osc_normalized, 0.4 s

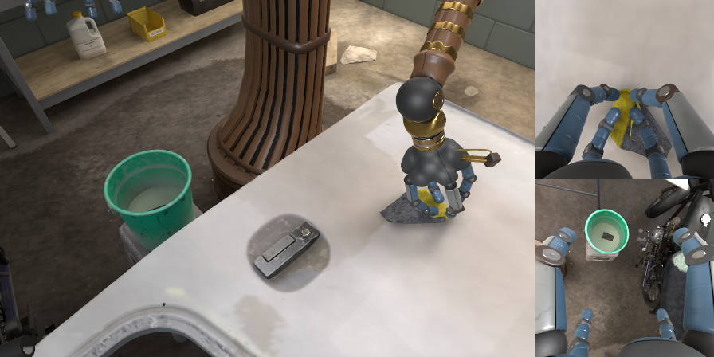R 637 35 1153, 29 38 -88, 76 -65 -3, 195, tips 0 -110 179, 109 0 179, 0 109 179, -109 0 179. L 272 935 883, -18 37 -91, 53 82 23, 30, tips 0 25 179, 26 0 179, 0 -25 178, -26 0 180. Camera 908 1099 1599, -42 -52 -75, -75 66 -4

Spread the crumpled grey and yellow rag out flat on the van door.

[0.000, 0.000, 0.000, 0.000, 0.000, 0.000, -1.00, 0.000, 0.000, 0.000, 0.000, 0.000, 0.000, 0.000, 0.000, 0.000, 0.000, 0.000, 0.000, -0.006, 0.005, 0.006, 0.000, 0.000, 0.000, 0.65, 0.000, -0.007, 0.004, -0.012, -0.004, 0.000, 0.002, 0.013, 0.005, 0.030, 0.000, -0.007]
